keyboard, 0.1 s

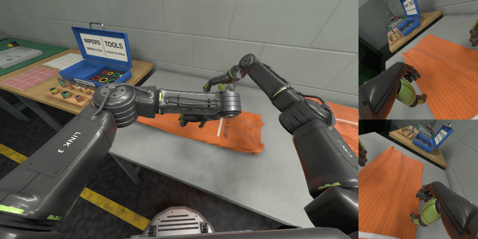R 172 433 549, -11 99 -10, -85 -4 52, 47, tips 15 16 124, 21 78 125, 4 78 125, -13 78 121, -28 81 109. L 63 434 369, 4 99 14, 86 4 -51, 48, tips 15 -15 124, 21 -78 126, 4 -78 125, -12 -79 121, -28 -80 109. Base. Head -3 48. Camera 1325, 0 74 67, 100 0 0

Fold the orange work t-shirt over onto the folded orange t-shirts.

R> x1 B 0 -16 2.3
